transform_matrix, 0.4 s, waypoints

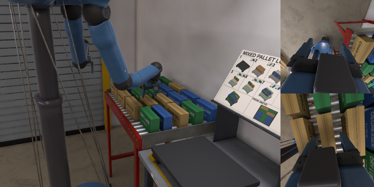R 515 94 134, 5 42 -91, 99 -11 0, 80. L 252 658 184, 0 0 -100, 94 -34 0, 94. Base. Camera -244 -1205 687, 44 83 -34, 88 -47 1
right matrix: 0.100 0.994 0.047 0.515 0.902 -0.110 0.418 0.094 0.421 0.000 -0.907 0.134; gripper: 0.080
left matrix: 0.341 0.940 -0.002 0.252 0.940 -0.341 0.001 0.658 0.000 -0.002 -1.000 0.184; gripper: 0.094
base: 0.000 0.000 0.000

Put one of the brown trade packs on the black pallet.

right matrix: 0.102 0.994 0.044 0.515 0.901 -0.111 0.420 0.093 0.422 -0.003 -0.906 0.085
